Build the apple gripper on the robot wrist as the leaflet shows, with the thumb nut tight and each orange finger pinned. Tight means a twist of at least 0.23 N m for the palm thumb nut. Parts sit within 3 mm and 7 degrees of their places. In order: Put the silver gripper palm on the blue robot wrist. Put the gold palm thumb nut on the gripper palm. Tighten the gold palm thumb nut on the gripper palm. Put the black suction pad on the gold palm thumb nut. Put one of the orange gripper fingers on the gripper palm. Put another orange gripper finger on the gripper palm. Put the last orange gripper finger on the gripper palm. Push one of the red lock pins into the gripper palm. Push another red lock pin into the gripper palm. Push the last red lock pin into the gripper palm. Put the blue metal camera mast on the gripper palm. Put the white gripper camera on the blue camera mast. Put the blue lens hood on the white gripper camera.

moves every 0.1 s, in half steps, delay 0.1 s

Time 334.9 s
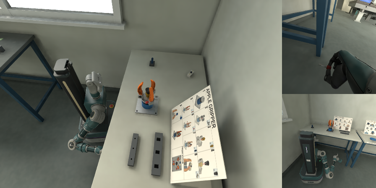C553 R431862314538591487466500406003t518533606i519558608m507544568r490542560l478540554e343840374

B491506457
B492505463
B493504469
B495503476
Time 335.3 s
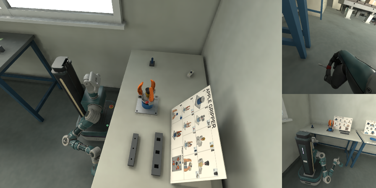C553 R409862312536591482455500411003t518533606i519558608m507544568r490542560l478540554e331840382

B496502483
B498502489
hold
hold
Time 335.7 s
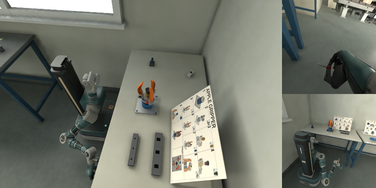C553 R401862312535591480451500413003t518533606i519558608m507544568r490542560l478540554e327840385

hold
hold
hold
R500498500
R500492500e500494500
